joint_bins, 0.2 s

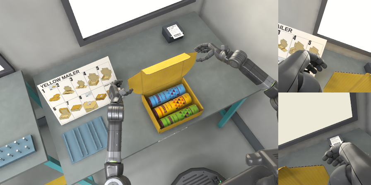R joints 69 41 -50 78 58 -46 76, 701 -211 1063, 37 73 -57, 89 -46 0, 60, tips 15 9 124, 21 84 125, 4 84 125, -12 85 122, -27 87 109. L joints 77 49 -63 79 72 -40 73, 686 234 1078, 34 -75 -57, -91 -42 1, 59, tips 15 -11 124, 21 -84 125, 4 -85 125, -13 -86 122, -27 -87 109. Torso joints 286. Base. Camera 107 385 2112, 44 -17 -88, -43 -90 -4

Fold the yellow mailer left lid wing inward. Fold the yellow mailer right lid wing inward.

126 119 126 122 118 132 133 161 128 128 128 128 128 128 128 128 128 128 128 128 128 128 128 126 114 125 118 116 132 134 161 128 128 128 128 128 128 128 128 128 128 128 128 128 128 128 128 128 128 128
